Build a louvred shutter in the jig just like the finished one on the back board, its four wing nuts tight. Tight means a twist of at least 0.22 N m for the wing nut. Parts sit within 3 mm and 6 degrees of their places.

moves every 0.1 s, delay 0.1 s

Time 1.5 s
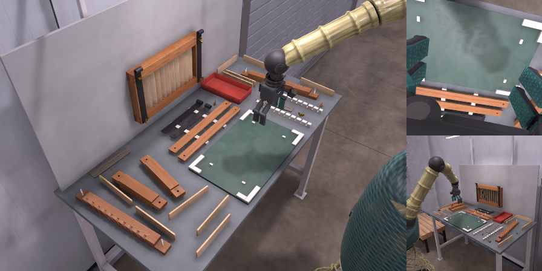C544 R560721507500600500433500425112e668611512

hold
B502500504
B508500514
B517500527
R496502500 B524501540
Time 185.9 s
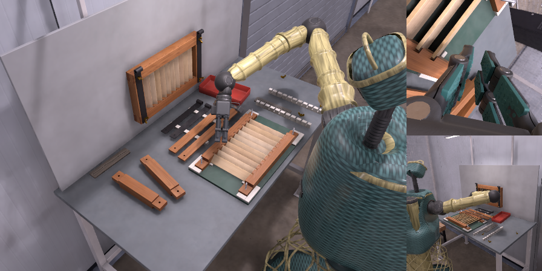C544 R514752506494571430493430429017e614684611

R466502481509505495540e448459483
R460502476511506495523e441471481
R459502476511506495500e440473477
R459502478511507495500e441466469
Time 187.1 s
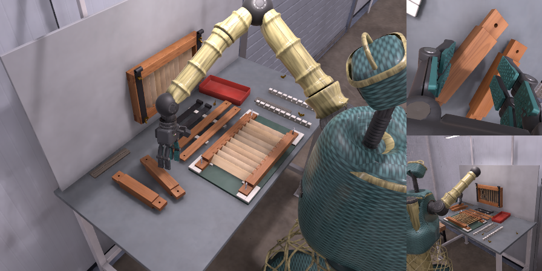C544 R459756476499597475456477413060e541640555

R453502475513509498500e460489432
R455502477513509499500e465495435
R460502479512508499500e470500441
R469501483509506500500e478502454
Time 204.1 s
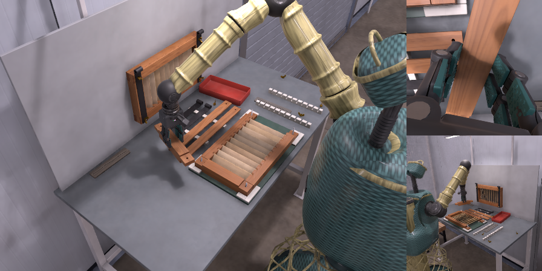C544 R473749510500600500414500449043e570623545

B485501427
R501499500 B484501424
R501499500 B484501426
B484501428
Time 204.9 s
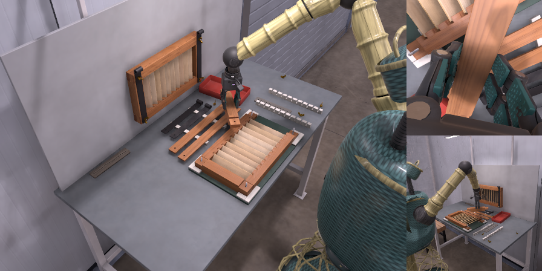C544 R534748563500600500401500490043e636623555

R498499499501500499500 B493500471
R498499499 B496500482
hold
R498500499
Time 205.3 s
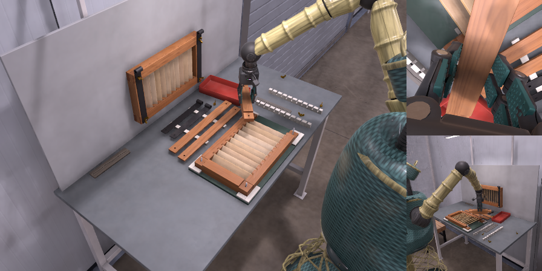C544 R547748569500600500400500498043e645622553

hold
hold
hold
hold
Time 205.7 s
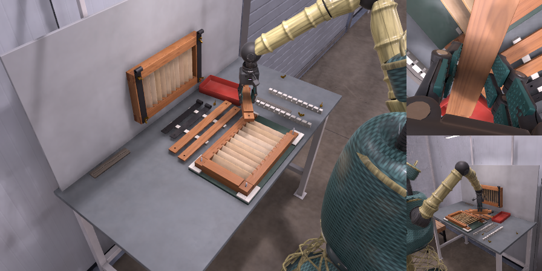C544 R546748569501600500400501497043e644622553

R505500498500496500500
R510500496500491500500
R515500494500488500500
R519502493500485500500
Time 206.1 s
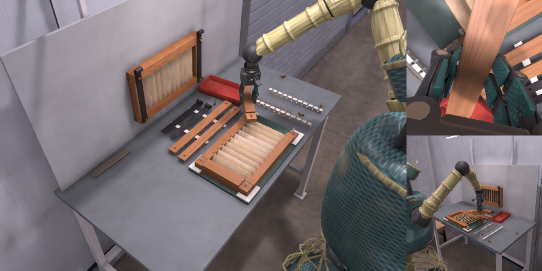C544 R549749568500600501401500488043e648622554

R520502493500483500500e522503509
R521502492499482499500e523504510
R522501492499483499500e522503509
R522501492500483500500e523503508
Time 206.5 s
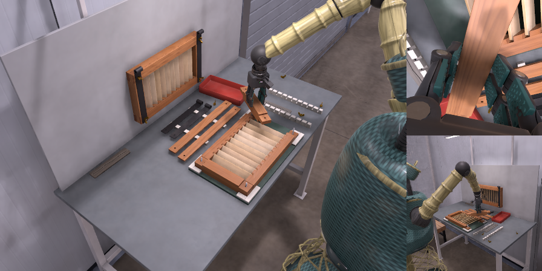C544 R558750565501600500407501463043e658623558

R521502491500482500500e523503508
R521502492500482500500e522505508
R521504493500482499500
R521506492499483499500
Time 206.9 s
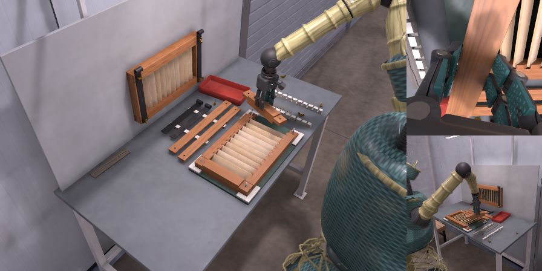C544 R568751562500600501421500438043e668625561

R519511492499484500500
R517516493500485500500
R512519496500490500500e504509508
R506517497500495500500e499509508
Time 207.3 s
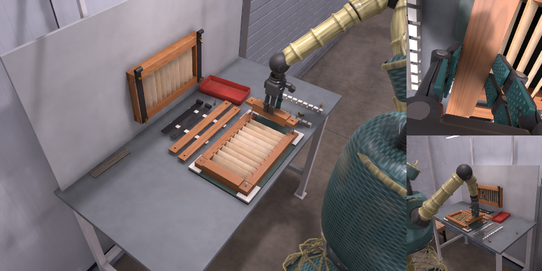C544 R576757559500600500438500421043e673628565

R502510499e497505504
Re498501500
hold
R500498499
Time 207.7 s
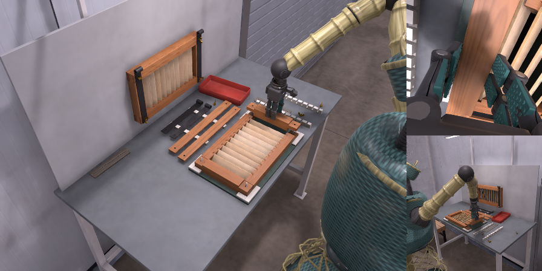C544 R577761558500600500440500420043e672630566

hold
R500501499
R500502499
R500503499
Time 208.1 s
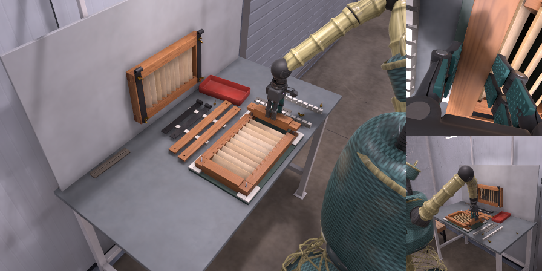C544 R577762558500600500440500420043e672630566

R500504499
hold
hold
hold
